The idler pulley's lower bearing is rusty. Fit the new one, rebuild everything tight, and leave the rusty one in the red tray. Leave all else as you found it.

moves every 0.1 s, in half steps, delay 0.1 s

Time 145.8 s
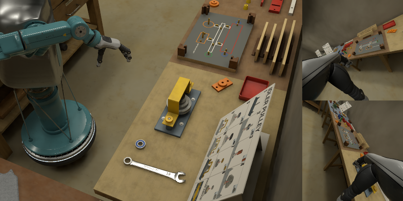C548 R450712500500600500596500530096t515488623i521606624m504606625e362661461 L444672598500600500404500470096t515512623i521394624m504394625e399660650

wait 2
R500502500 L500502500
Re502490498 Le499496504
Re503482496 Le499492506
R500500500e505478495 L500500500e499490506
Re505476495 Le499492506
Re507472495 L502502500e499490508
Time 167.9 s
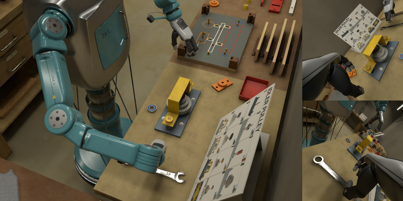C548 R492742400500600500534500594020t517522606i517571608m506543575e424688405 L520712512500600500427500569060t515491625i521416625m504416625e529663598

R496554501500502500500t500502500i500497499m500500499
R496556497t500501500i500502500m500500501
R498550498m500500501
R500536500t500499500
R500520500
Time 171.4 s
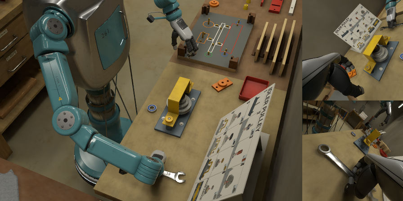C548 R491758401500600500535500594006t518531606i518561607m506543572e427694409 L520712512500600500427500569060t515491625i521416625m504416625e529663598

Rm500500497
Rm500500497
Rm500500497
hold
Rm500500497
R500498500
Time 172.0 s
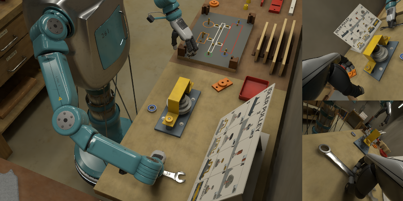C548 R491758401500600500535500594006t518532606i518561607m506543567e427694409 L520712512500600500427500569060t515491625i521416625m504416625e529663598

R500494500m500500497
R500486500
R500478500
R502470500t500502499m500501499
R502466502t500500499i501496498m500501501
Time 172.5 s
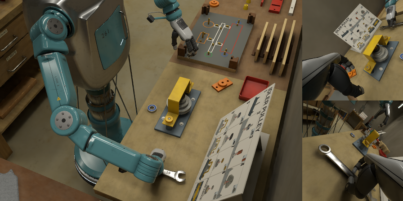C548 R491755401500600500535500594006t518532606i518561608m506543564e426693409 L520712512500600500427500569060t515491625i521416625m504416625e529663598

R502466502
R500470502m500500503
R498476502
R500486500t500503499i501495499m500500502
R500494500
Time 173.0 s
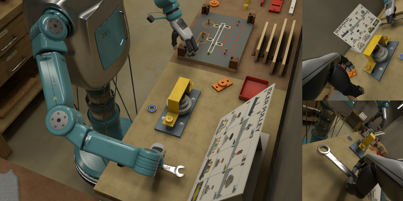C548 R491747401500600500535500594007t518531606i518560607m506544566e424691407 L520712512500600500427500569060t515491625i521416625m504416625e529663598

hold
hold
hold
R494492513500502500500
R487480528500504500500
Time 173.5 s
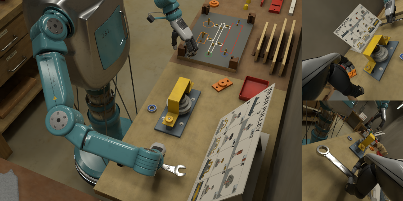C548 R491747401500600500535500594007t518531607i519560608m506544567e424691407 L520712512500600500427500569060t515491625i521416625m504416625e529663598

R471466548498508500500
R460454562498510500500
R450448574500512500500
R445450581502514500500
R443464589502514500500e421454486
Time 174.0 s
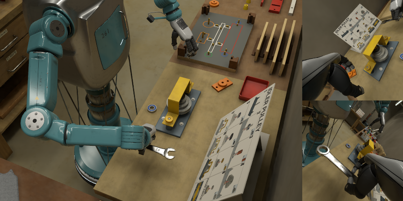C548 R481737416500600498543501590007t518531607i519560608m506544567e407688403 L520712512500600500427500569060t515491625i521416625m504416625e529663598

R446482594502512498500
R454516585502514498500
R461546570502514500500
R471566548502512500500
R483570527500510498500
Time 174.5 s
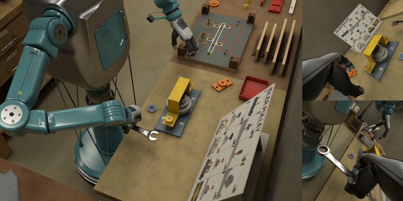C548 R469740437500600498554501584007t518531607i519560608m506544567e391679402 L520712512500600500427500569060t515491625i521416625m504416625e529663598

R492560513500506498500
R497546506500504500500
R500538502
R500532500
R500528498
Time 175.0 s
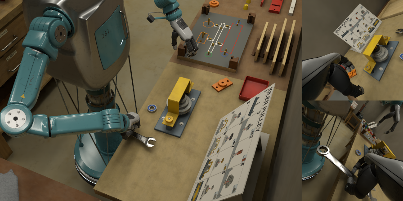C548 R468754440501600498558501582007t518531607i519560608m506544567e389685404 L520712512500600500427500569060t515491625i521416625m504416625e529663598

R500522502
R500512502
hold
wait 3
R500502500t500502499i500498499
Rt500500499i500499500
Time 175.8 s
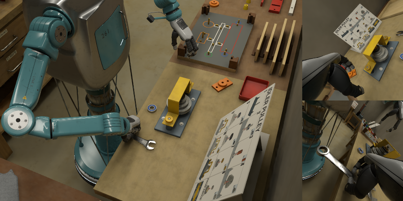C548 R468758440501600498558501582007t518531607i519560608m506544567e389687405 L520712512500600500427500569060t515491625i521416625m504416625e529663598

R500500500t500499500i500501500
Rt500498500i500502500
Rt500497500i500503500
Rt500496500i500503500
Rt499492501i499509499m500500503
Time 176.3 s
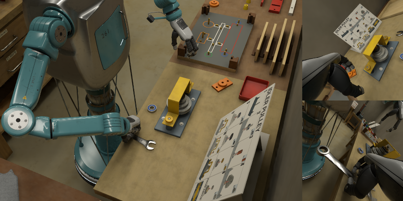C548 R468758440501600498558501582010t518529607i519562609m506544567e389688405 L520713512500600500427500569060t515491625i521416625m504416625e529663598

Rt499494500m500499505
Rt499497499i498506499m500499505
Ri499502500m500500504
Rt500501499
hold
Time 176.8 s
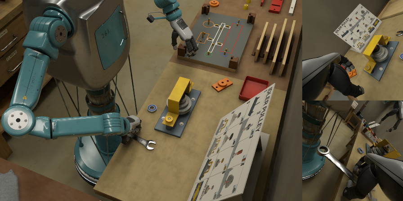C548 R468758440501600498558501582021t517522607i517571608m506543573e389688405 L520712512500600500427500569060t515491625i521416625m504416625e529663598

hold
R500478500
R502456498
R504444499500506500500
R508446501500518500500
R512454502500542500500
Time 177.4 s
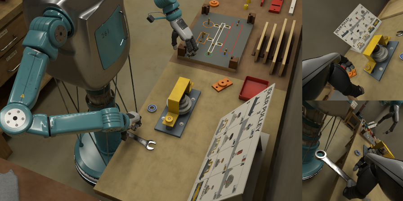C548 R468750440501600498559501581020t517523606i517571608m506544574e389683404 L520712512500600500427500569060t515491625i521416625m504416625e529663598

R512462502502564500500
R513464504502576500500
R515466507502580500500
R517466505502580498500
R518466501502580498500
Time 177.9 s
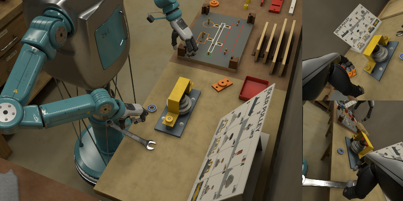C548 R471740441499600498593501538020t517523606i517571608m506544574e385677403 L520712512500600500427500569060t515491625i521416625m504416625e529663598

R519468497502580500500
R515476497500562500500
R509488497500532500500
hold
hold
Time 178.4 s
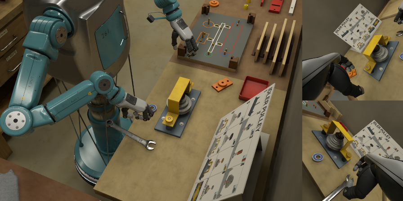C548 R475733441500600500598500481020t517523606i517571608m506544574e388691408 L520713512500600500427500569060t515491625i521416625m504416625e529663598

hold
hold
R500502500
Re497500506 L500502500e498498500
Re495496507 Le496494501
Re494490509 Le496490501
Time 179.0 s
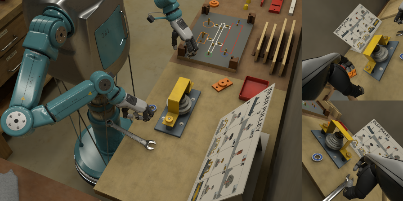C548 R475733441499600500598501481020t517523606i517571608m506544574e388691408 L520713512500600500427500569060t515491625i521416625m504416625e529662598

R500502500e494486509 Le493488503
Re492484511 Le491486503
Re492480513 L500502500e491484503
Re491478515 Le489482502
Re491476517 Le489480502
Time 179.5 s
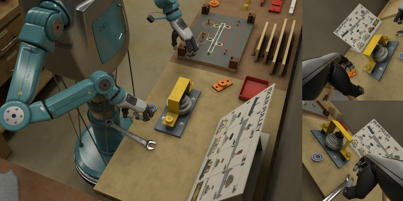C548 R475733441499600500598501481020t517523606i517571608m506544574e386687411 L520713512500600500427500569060t515491625i521416625m504416625e528659598

R500502500e493476517 Le489480502
Re493476515 Le489480502
Re493474515 Le490480500
Re495474515 Le490478500
Re495474515 Le490478500
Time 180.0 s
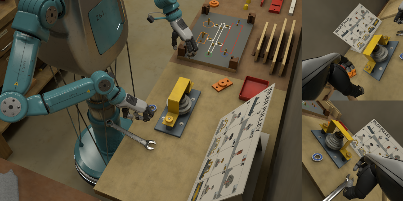C548 R475733441499600500598501481020t517523606i517571608m506544574e384681415 L520713512500600500427500569060t515491625i521416625m504416625e525653599

Re496478513 L500500500e492480501
R500498500e496480511 L500498500e492484499
Re498484510 Le494486499
Re499486508 Le494488499
hold
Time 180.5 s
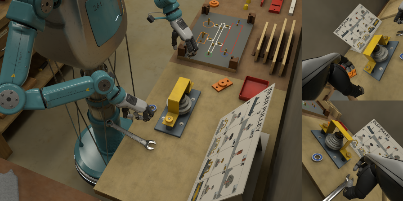C548 R475733441499600500598501481020t517523606i517571608m506544574e384675418 L520713512500600500427500569060t515491625i521416625m504416625e523648598

L500498500
hold
hold
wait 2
Rt500498504i500503505m500500504
Rt501491513i500513514m499503521
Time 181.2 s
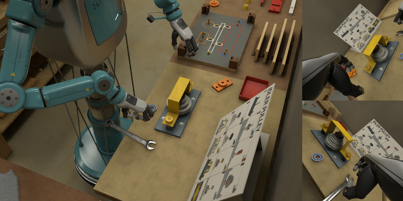C548 R475733441499600500598501481020t517523606i517571608m506544574e384674419 L520712512500600500427500569060t515491625i521416625m504416625e522648598

Rt500478517i503525516m499519540
Rt499471512i504525510m500549544
Rt500476504i506518502m501551528
Rt498488500i505509500m501539509
Rt498494499m501521501
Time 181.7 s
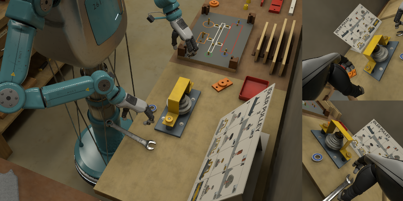C548 R475733441499600500598501481085t517493624i521602625m506585625e384674419 L520712512500600500427500569060t515491625i521416625m504416625e522648598

Ri501501500
hold
hold
Lt500502500i501497500m500499500
Lt500508501i501490501m500494501
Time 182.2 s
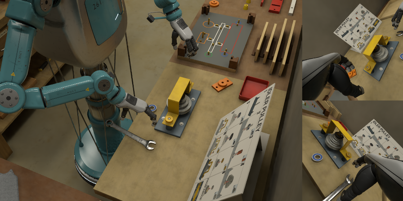C548 R475733441499600500598501481096t515488623i524605624m506606626e384674419 L520712512500600500427500569060t515491625i521416625m504416625e522648598

Lt500515500i502487501m501486501
Lt501517498i502483498m502482500
Lt501513498i502488498m502485499
hold
hold
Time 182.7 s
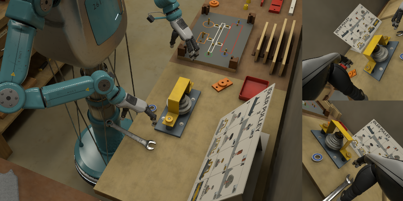C548 R475733441499600500598501481096t515487623i524605624m506606626e384674419 L520712512500600500427500569096t515510623i524395624m506396625e522648598

hold
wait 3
R518486503500510500500t500506502i500498501m500499500 L506506481500504500500t499494501i500504501m500502500
R539470507500522500500t500512502i500493501m500493500 L513512460500510500500t499488501i500510501m500508500
R561454513500536500500t500515501i500489501m500489500 L521518441500514500500t500484501i500514501m500512500
R576444518498544500500t500511500i500488500m500489500 L523524429500518500500t500486500i500512500m500512500
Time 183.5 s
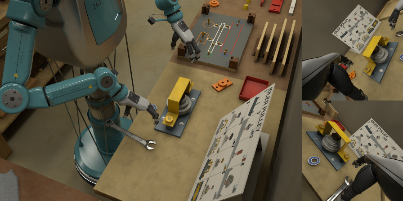C548 R479730441499600500597501474095t515493624i524602625m506604626e387677421 L521714508500600500430500571093t515506624i524399625m506397625e523648595

R584444519498550500500t500509500i500490500m500489500 L520542436500516500500t500487500i500511500m500512500e499510441
R584456517498550500500t500510500i500490500m500488500 L512556453500510498500t500486500i500511500m500512500
R576494516498542500500t500512500i500489500m500488500 L506558477t500493500i500511500m500512500
R560532515500532500500t500510500i500490500m500488500 L501548494498502500500t500495500i500510500m500512500
R535550506500518500500t500499500i500501500m500499500 L500526502t500497500i500505500m500505500
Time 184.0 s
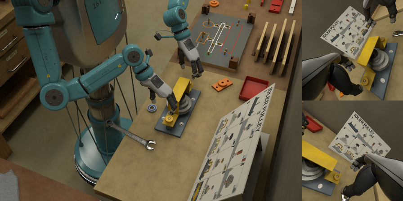C548 R500720446499600500578500437058t515511625i524584626m506584626e414690437 L525725494500600501438499578052t515485624i524419626m506417625e522653582

R512550500t500504499i500498499m500497499 Li500503500m500504500
R498532498t500502500i500495500m500496500 Lt500501500m500501500
Rt500504500i500495500 L498500500t501491499i499506499m500506499
Rt500500499i501500500m500499500 Lt500499500i500501500m500501500
Rt500506499i500498499m500498499 Lt500491499i500504499m500504499
